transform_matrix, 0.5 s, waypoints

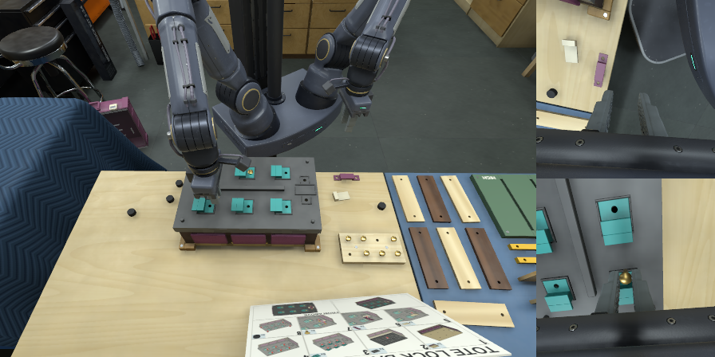R 312 -430 194, 1 1 -100, 79 -61 0, 14. L 318 22 202, 0 0 -100, -90 44 0, 30. Base. Camera 692 -527 770, -49 33 -81, 57 82 -1
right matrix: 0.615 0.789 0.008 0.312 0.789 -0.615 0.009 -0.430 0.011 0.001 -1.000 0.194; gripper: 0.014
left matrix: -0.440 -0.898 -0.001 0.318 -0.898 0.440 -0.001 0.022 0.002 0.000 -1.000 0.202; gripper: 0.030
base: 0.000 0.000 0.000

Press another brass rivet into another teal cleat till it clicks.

right matrix: 0.585 0.811 0.002 0.292 0.811 -0.585 0.003 -0.447 0.004 -0.001 -1.000 0.173; gripper: 0.009
left matrix: -0.440 -0.898 -0.001 0.318 -0.898 0.440 -0.001 0.022 0.001 0.000 -1.000 0.202
